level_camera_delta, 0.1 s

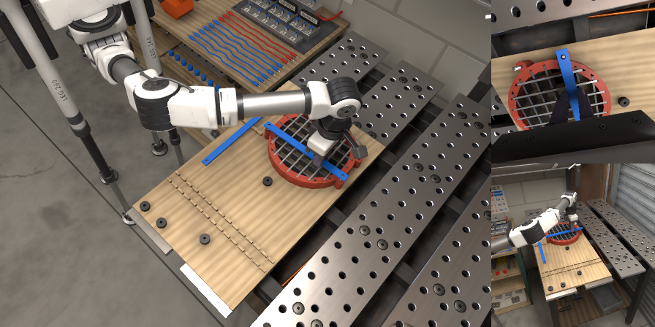R 197 785 493, 0 100 -1, -66 -1 -75, 17. Base. Camera 859, 1 85 52, 100 -1 0

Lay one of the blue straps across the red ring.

R499510500500500500483
